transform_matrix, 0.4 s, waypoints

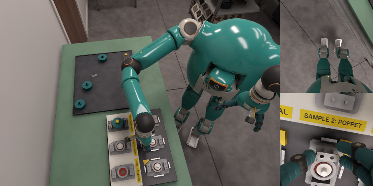R 543 -198 67, -1 0 -100, -62 -78 1, 30, tips 0 -24 145, 12 22 146, -12 26 146. L 363 85 307, 0 0 -100, 0 -100 0, 126, tips 0 75 145, 12 -74 147, -12 -74 147. Base. Camera 779 -90 916, -47 -26 -85, -49 87 1
right matrix: 0.783 -0.622 -0.005 0.543 -0.622 -0.783 -0.005 -0.198 -0.001 0.007 -1.000 0.067; gripper: 0.030; thumb: 0.000 -0.024 0.145; index: 0.012 0.022 0.146; middle: -0.012 0.026 0.146
left matrix: 1.000 -0.001 0.002 0.363 -0.001 -1.000 0.002 0.085 0.002 -0.002 -1.000 0.307; gripper: 0.126; thumb: 0.000 0.075 0.145; index: 0.012 -0.074 0.147; middle: -0.012 -0.074 0.147
base: 0.000 0.000 0.000

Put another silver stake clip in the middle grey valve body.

right matrix: 0.781 -0.624 -0.002 0.544 -0.624 -0.781 -0.004 -0.200 0.001 0.004 -1.000 0.065; gripper: 0.027; thumb: 0.000 -0.022 0.145; middle: -0.012 0.023 0.146
left matrix: 1.000 -0.001 0.001 0.363 -0.001 -1.000 0.002 0.085 0.001 -0.002 -1.000 0.307
